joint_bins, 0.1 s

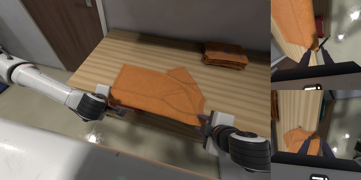R joints 85 54 -125 142 -158 77 17, 381 -211 798, 55 -2 -83, -83 4 -56, 45. L joints 78 47 -116 137 -153 93 13, 396 231 797, 55 24 -80, -83 3 -56, 45. Torso joints 330. Base. Head 14 54. Camera 140 18 1289, 56 14 -81, 25 -97 0

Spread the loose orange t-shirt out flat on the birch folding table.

132 127 130 128 140 128 124 91 128 129 128 131 129 131 129 89 128 128 128 128 128 128
